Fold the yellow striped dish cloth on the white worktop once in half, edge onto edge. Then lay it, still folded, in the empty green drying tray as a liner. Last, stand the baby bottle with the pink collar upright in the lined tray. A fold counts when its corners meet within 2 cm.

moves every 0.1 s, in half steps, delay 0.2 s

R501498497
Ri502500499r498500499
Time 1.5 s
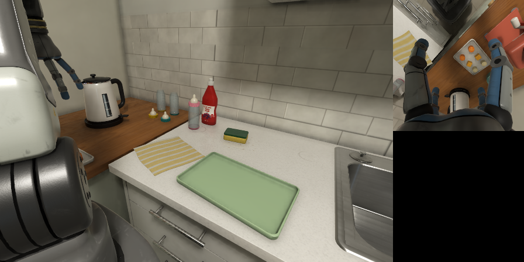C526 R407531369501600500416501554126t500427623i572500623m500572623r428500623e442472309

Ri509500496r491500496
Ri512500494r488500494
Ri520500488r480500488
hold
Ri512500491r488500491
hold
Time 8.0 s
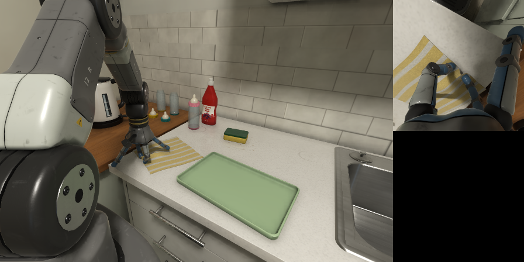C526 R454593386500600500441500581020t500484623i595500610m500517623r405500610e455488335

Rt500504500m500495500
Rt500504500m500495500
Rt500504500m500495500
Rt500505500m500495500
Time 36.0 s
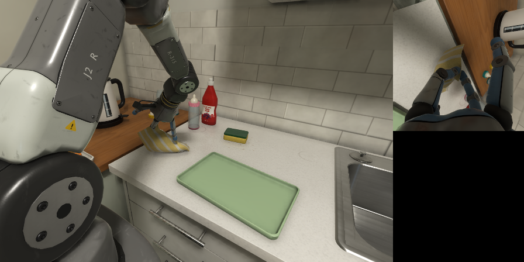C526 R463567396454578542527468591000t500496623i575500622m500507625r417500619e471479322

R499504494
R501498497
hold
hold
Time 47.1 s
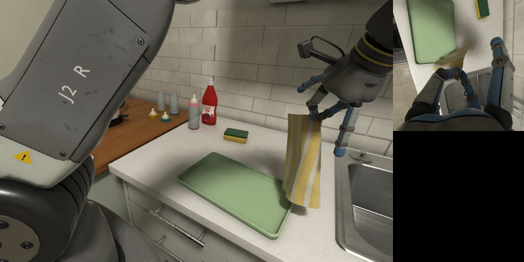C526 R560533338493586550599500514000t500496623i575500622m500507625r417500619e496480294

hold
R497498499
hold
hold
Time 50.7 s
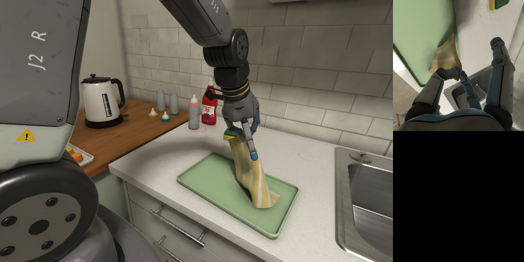C526 R531555362536589527593464494000t500496623i575500622m500507625r417500619e471470301

R468526512499510487500
R469526510500508487500
R472528506502506486500
R472528506504504485500
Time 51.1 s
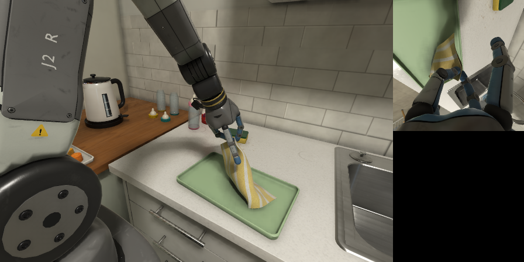C526 R524561366546586522589455489000t500496623i575500622m500507625r417500619e469471306

R470530507502500486500
R468532506499494487500
R464536503495486489500
R461538502491482491500
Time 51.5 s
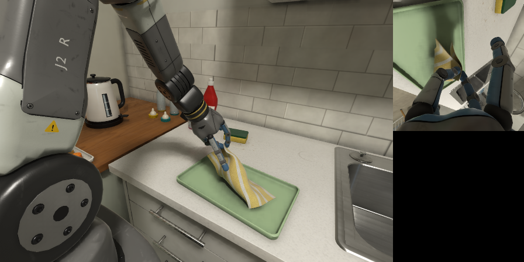C526 R518568368556580522583446486000t500496623i575500622m500507625r417500619e467472311

R458540499487480491500
R457540498485478491500
R458538495486476493500
R464534492487478495500
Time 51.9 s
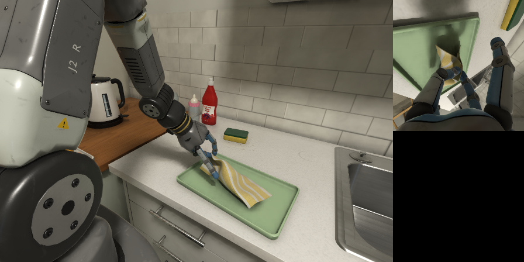C526 R508578369560577524578438503000t500496623i575500622m500507625r417500619e464476320

R473528493489484496500
R484516494493492499500
R495504498497498499500
R501498497
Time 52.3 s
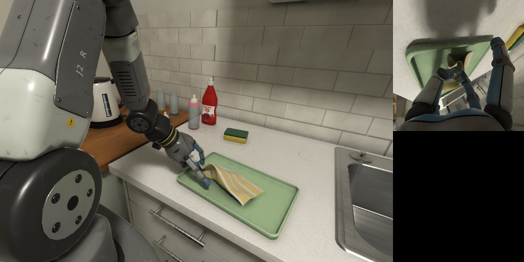C526 R501585368559576526574436519000t500496623i575500622m500507625r417500619e462479324

hold
hold
hold
hold
R503498497
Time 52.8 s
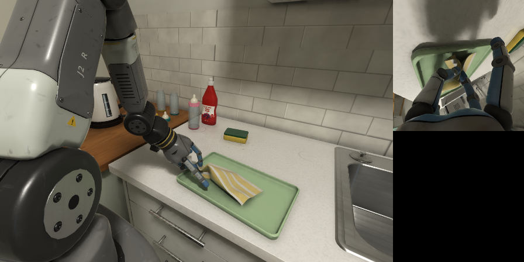C526 R500585368559577525574436521000t500496623i575500622m500507625r417500619e462479324

hold
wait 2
R507476497504510514500
R515456495507522525500
R517448494510524531500
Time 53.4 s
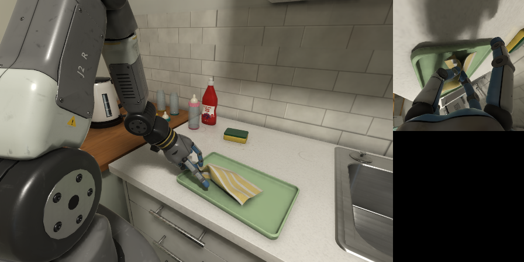C526 R500585368559577525574436520000t500496623i575500622m500507625r417500619e462479324

R514450496511524528500
R514450496510524526500
R514452496508522527500
R514450496510524531500
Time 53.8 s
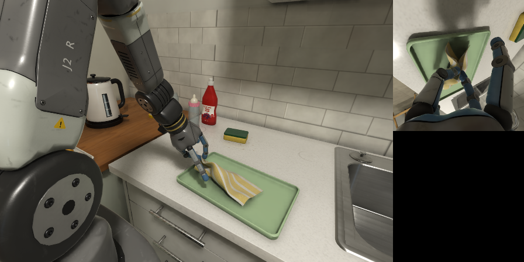C526 R503576367547586521587452503000t500496623i575500622m500507625r417500619e464473313

R515448495511526533500
R516440497512530536500
R514434498514530540500
R511432499519516533500
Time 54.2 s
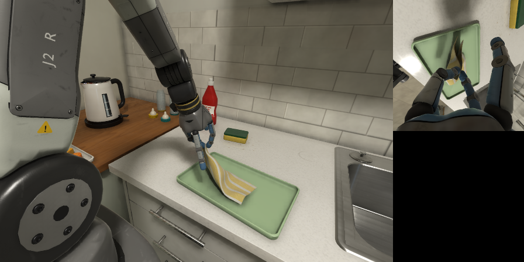C526 R506565367531593520595472483000t500496623i575500622m500507625r417500619e465470305

R507436501526498523500
R503444501532482512500
R499450503534472502500
R497456503534468498500
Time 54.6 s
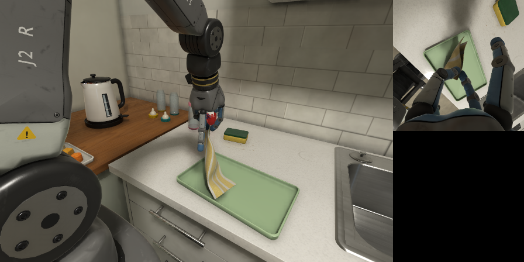C526 R508551367511594531595499470000t500496623i575500622m500507625r417500619e466468298

R495460504533466496500
R494460507535464495500
R492460510537464494500
R483464512531470495500
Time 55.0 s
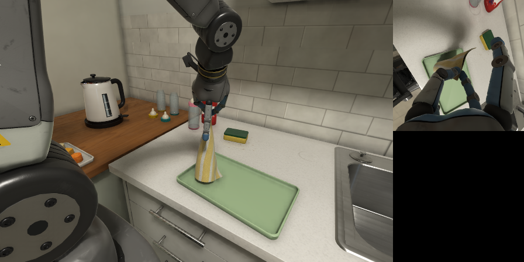C526 R508541369500583555600504493000t500496623i575500622m500507625r417500619e463467292

R474470516518478496500
R462482522505486498500
R455494523497494499500
R457500522493498499500
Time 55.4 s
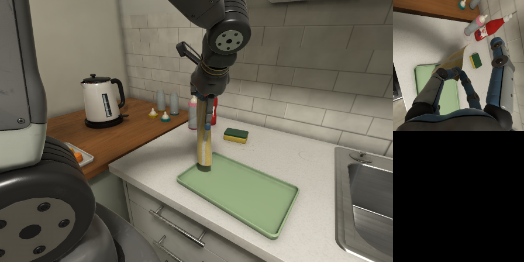C526 R504534373489570571599500515000t500496623i575500622m500507625r417500619e462467290

R465500516493500499500
R480500509
hold
R501498497
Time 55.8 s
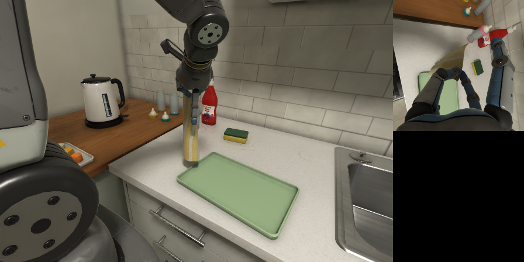C526 R495533378488573567598500518000t500496623i575500622m500507625r417500619e460467289

hold
hold
hold
hold
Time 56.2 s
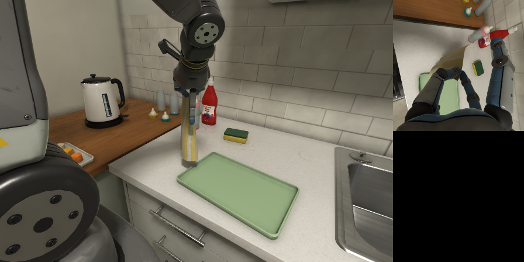C526 R494533378488573567598500518000t500496623i575500622m500507625r417500619e460467289

hold
hold
hold
hold
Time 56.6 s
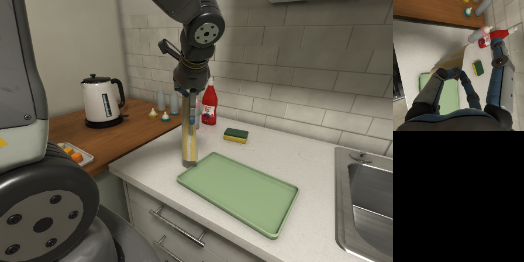C526 R494533378488573567598500518000t500496623i575500622m500507625r417500619e460467289

hold
hold
hold
hold
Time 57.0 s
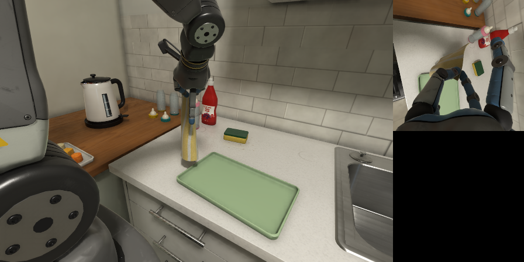C526 R494533378488573567598500518000t500496623i575500622m500507625r417500619e460467289

hold
hold
hold
hold
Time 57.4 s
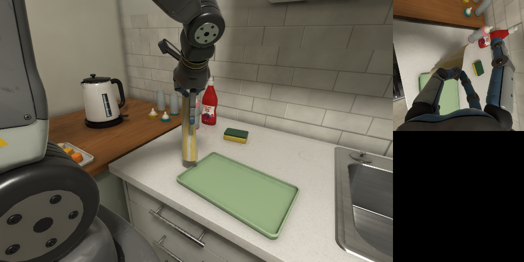C526 R494533378488573567598500518000t500496623i575500622m500507625r417500619e460467289

hold
hold
hold
hold
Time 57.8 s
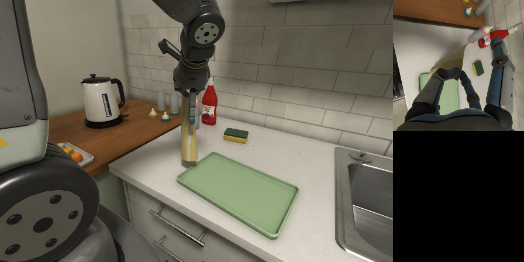C526 R494533378488573567598500518000t500496623i575500622m500507625r417500619e460467289

hold
hold
hold
hold
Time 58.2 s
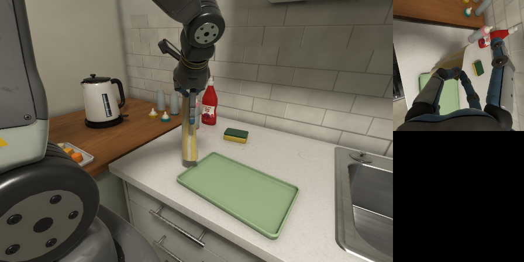C526 R494533378488573567598500518000t500496623i575500622m500507625r417500619e460467289

hold
hold
hold
hold
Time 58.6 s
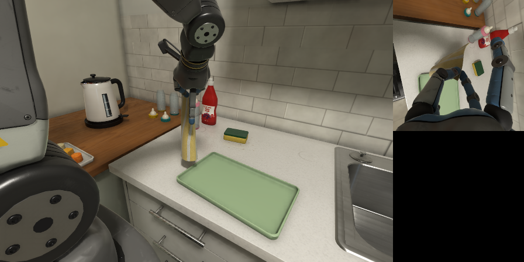C526 R494533378488573567598500518000t500496623i575500622m500507625r417500619e460467289

hold
hold
hold
hold
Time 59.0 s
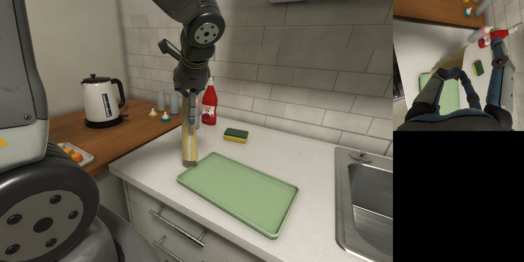C526 R494533378488573567598500518000t500496623i575500622m500507625r417500619e460467289

hold
hold
hold
hold
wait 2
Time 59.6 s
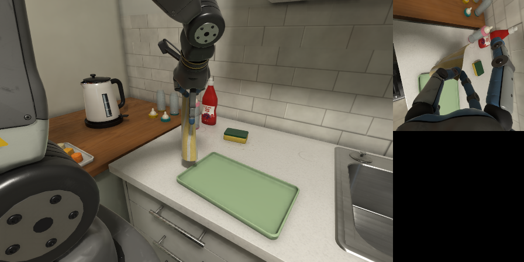C526 R494533378488573567598500518000t500496623i575500622m500507625r417500619e460467289

R520512491
R540530482503500501500
R554542478506500504500
R561546474509502509500
R564546473514504516500
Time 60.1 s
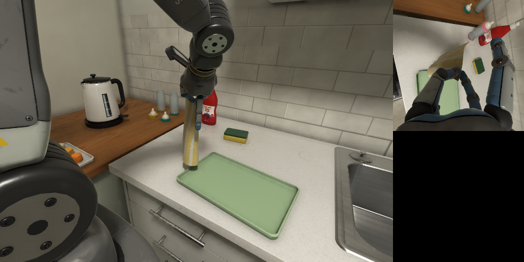C526 R499538376487572568598500518000t500496623i575500622m500507625r417500619e462467291

R566540472519508518500
R564530473524516518500
R558522473522526519500
R546514477513540514500
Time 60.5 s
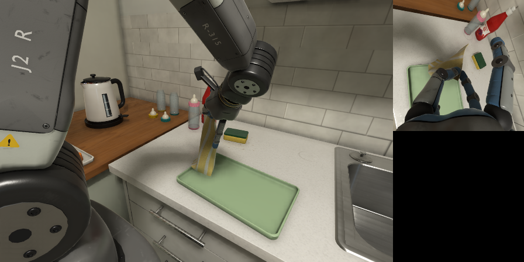C526 R513547370483561577599510514000t500496623i575500622m500507625r417500619e474470297

R537512481504554509500
R534512482501562506500
R533514481499562507500
R536518477496558515500
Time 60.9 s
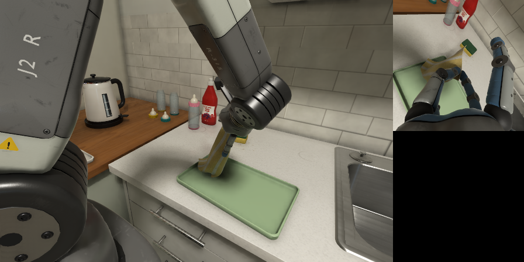C526 R524551366505553584596520482000t500496623i575500622m500507625r417500619e479471296

R538522476494554525500
R538526476494552531500
R535528475495550533500
R535534471497548537500
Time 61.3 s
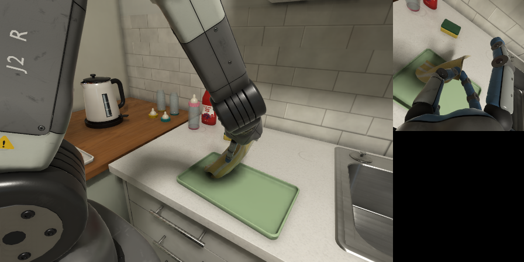C526 R533556362531560574576530443000t500496623i575500622m500507625r417500619e475470296

R537542465500544539500
R533544463502534539500
R528542461503526536500
R524540461507518534500
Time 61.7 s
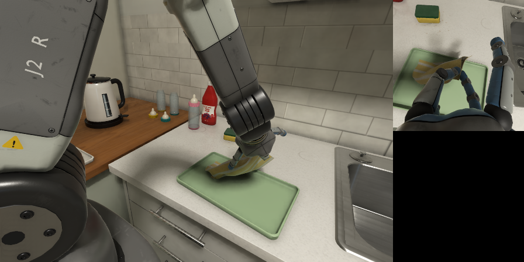C526 R541565355536570561542546422000t500496623i575500622m500507625r417500619e479472298

R518540459509512533500
R515538456507510530500
R511538453504512527500
R507536453502514523500
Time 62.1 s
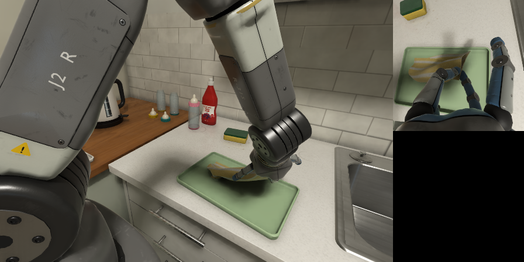C526 R546576345523576561516559421000t500496623i575500622m500507625r417500619e492478297

R503534454503516521500
R501530458502514519500
R499522465500512515500
R499512478
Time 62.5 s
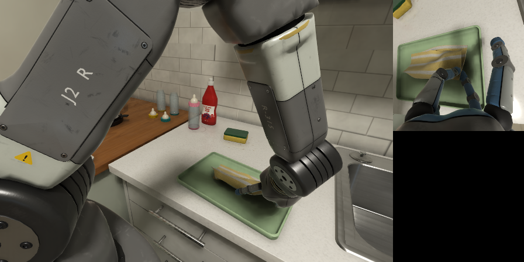C526 R547583336517578560499561421000t500496623i575500622m500507625r417500619e497481294

hold
hold
R497498499
hold
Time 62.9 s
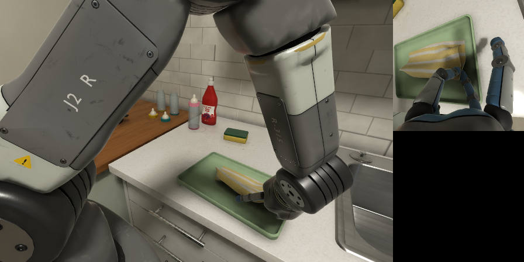C526 R546585333516579560493561421000t500496623i575500622m500507625r417500619e500482292

Rt500517489m500473480
R499496498t500508493i505500497m500482486r496500497
R499492498t500492498i513500493m500501495r493500495
R499492498t500481500i516500491m500515498r488500491
R498492496t500479501i514500491m500518499
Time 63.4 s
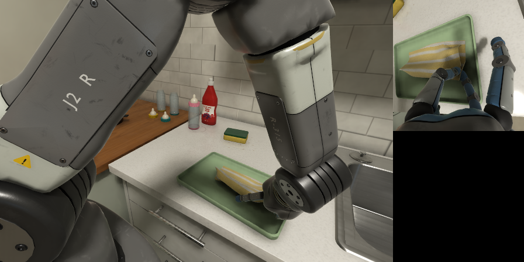C526 R546585333516579559493561421000t500496622i577500621m500508624r417500618e500482292

R498492496t500484502i509500493
R500490496t500494501i506500495m500509501
R499482487m500503501r497500497
R499474478r498500498
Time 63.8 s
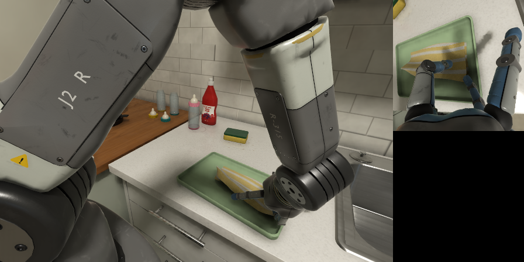C526 R546584332516579559493561421035t500475623i593500611m500524623r406500611e499481292

R499470474i501500499
R496470478r497500498
R489462485
R480456496r498500498
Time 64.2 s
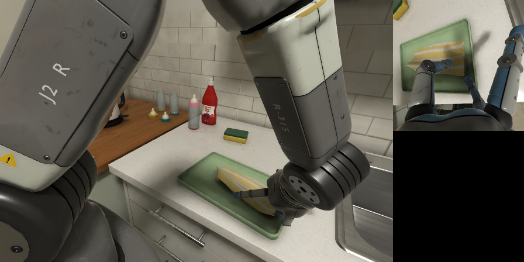C526 R546578328516579559493561421037t500475623i596500609m500525623r406500610e496479290

R470446503
R465440510
R467448511
R477464508
